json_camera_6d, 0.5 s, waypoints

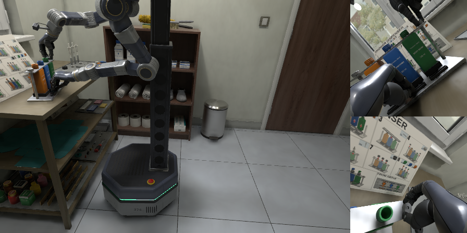R -716 -337 1210, -5 89 45, -88 -25 40, 17, tips 12 30 124, 24 60 125, 6 64 125, -10 43 56, -22 42 51. L -637 -156 1155, -62 70 36, 79 55 28, 0, tips 12 -48 121, 21 -49 125, 4 -53 127, -12 -47 121, -28 -49 110. Base. Camera 1199, 5 -89 -45
{"right": {"position": [-0.716, -0.337, 1.210], "rotation": [-0.466, 0.378, -0.800, -0.883, -0.250, 0.397], "gripper": 0.017, "thumb": [0.012, 0.030, 0.124], "index": [0.024, 0.060, 0.125], "middle": [0.006, 0.064, 0.125], "ring": [-0.010, 0.043, 0.056], "little": [-0.022, 0.042, 0.051]}, "left": {"position": [-0.637, -0.156, 1.155], "rotation": [-0.003, -0.454, 0.891, 0.788, 0.548, 0.282], "gripper": 0.000, "thumb": [0.012, -0.048, 0.121], "index": [0.021, -0.049, 0.125], "middle": [0.004, -0.053, 0.127], "ring": [-0.012, -0.047, 0.121], "little": [-0.028, -0.049, 0.110]}, "base": [0.000, 0.000, 0.000]}

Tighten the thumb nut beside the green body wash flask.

{"right": {"position": [-0.714, -0.338, 1.211], "rotation": [0.132, 0.452, -0.882, -0.990, 0.015, -0.141], "gripper": 0.037, "thumb": [0.013, 0.018, 0.124], "index": [0.024, 0.074, 0.125], "middle": [0.006, 0.073, 0.125], "ring": [-0.010, 0.042, 0.060], "little": [-0.021, 0.041, 0.054]}, "left": {"position": [-0.637, -0.152, 1.156], "rotation": [-0.004, -0.452, 0.892, 0.791, 0.544, 0.279], "gripper": 0.000, "thumb": [0.016, -0.047, 0.122], "index": [0.020, -0.043, 0.123], "middle": [0.004, -0.047, 0.124], "ring": [-0.012, -0.047, 0.122], "little": [-0.028, -0.049, 0.110]}, "base": [0.001, 0.000, 0.000]}
